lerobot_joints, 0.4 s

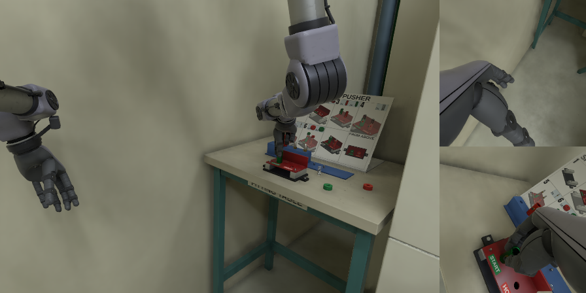R joints -9 14 84 -5 -42 31, 411 -402 933, 0 0 -100, 93 -37 0, 10, tips 10 33 124, 21 54 125, 5 62 127, -12 43 56, -28 40 51. L joints -39 6 114 21 -70 8, 129 231 934, -52 -32 -79, -84 1 54, 96, tips 15 12 123, 26 -105 124, 5 -106 125, -16 -106 122, -40 -102 103. Torso joints 730. Base. Camera -488 -38 1253, 94 -15 -30, -16 -99 1
{"right_j1.pos": -9.4, "right_j2.pos": 13.6, "right_j3.pos": 84.4, "right_j4.pos": -4.6, "right_j5.pos": -41.6, "right_j6.pos": 30.5, "right_grip.pos": 10, "right_thumb_x.pos": 10.1, "right_thumb_y.pos": 32.5, "right_thumb_z.pos": 123.8, "right_index_x.pos": 21.0, "right_index_y.pos": 53.5, "right_index_z.pos": 124.9, "right_middle_x.pos": 5.0, "right_middle_y.pos": 61.5, "right_middle_z.pos": 126.6, "right_ring_x.pos": -11.8, "right_ring_y.pos": 42.9, "right_ring_z.pos": 55.7, "right_little_x.pos": -27.7, "right_little_y.pos": 40.1, "right_little_z.pos": 51.0, "left_j1.pos": -38.6, "left_j2.pos": 5.8, "left_j3.pos": 113.9, "left_j4.pos": 20.9, "left_j5.pos": -69.9, "left_j6.pos": 7.8, "left_grip.pos": 100, "left_thumb_x.pos": 15.0, "left_thumb_y.pos": 12.0, "left_thumb_z.pos": 123.1, "left_index_x.pos": 25.9, "left_index_y.pos": -105.4, "left_index_z.pos": 124.4, "left_middle_x.pos": 5.0, "left_middle_y.pos": -106.2, "left_middle_z.pos": 125.3, "left_ring_x.pos": -16.1, "left_ring_y.pos": -106.3, "left_ring_z.pos": 121.7, "left_little_x.pos": -39.7, "left_little_y.pos": -102.0, "left_little_z.pos": 103.2, "t1.pos": 730.0, "forward.pos": 0.0, "left.pos": 0.0, "turn_left.pos": 0.0}

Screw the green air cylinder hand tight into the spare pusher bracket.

{"right_j1.pos": -9.5, "right_j2.pos": 13.6, "right_j3.pos": 84.3, "right_j4.pos": -4.9, "right_j5.pos": -41.7, "right_j6.pos": 31.2, "right_grip.pos": 14, "right_thumb_x.pos": 10.1, "right_thumb_y.pos": 31.3, "right_thumb_z.pos": 123.9, "right_index_x.pos": 21.0, "right_index_y.pos": 55.1, "right_index_z.pos": 125.2, "right_middle_x.pos": 5.0, "right_middle_y.pos": 62.7, "right_middle_z.pos": 126.7, "right_ring_x.pos": -11.6, "right_ring_y.pos": 43.0, "right_ring_z.pos": 55.7, "right_little_x.pos": -27.5, "right_little_y.pos": 40.1, "right_little_z.pos": 50.9, "left_j1.pos": -38.6, "left_j2.pos": 5.8, "left_j3.pos": 113.9, "left_j4.pos": 20.8, "left_j5.pos": -69.9, "left_j6.pos": 7.7, "left_grip.pos": 100, "left_thumb_x.pos": 15.0, "left_thumb_y.pos": 12.0, "left_thumb_z.pos": 123.1, "left_index_x.pos": 25.9, "left_index_y.pos": -105.4, "left_index_z.pos": 124.4, "left_middle_x.pos": 5.0, "left_middle_y.pos": -106.2, "left_middle_z.pos": 125.3, "left_ring_x.pos": -16.1, "left_ring_y.pos": -106.3, "left_ring_z.pos": 121.7, "left_little_x.pos": -39.7, "left_little_y.pos": -102.0, "left_little_z.pos": 103.2, "t1.pos": 730.0, "forward.pos": 0.1, "left.pos": -0.1, "turn_left.pos": 0.0}
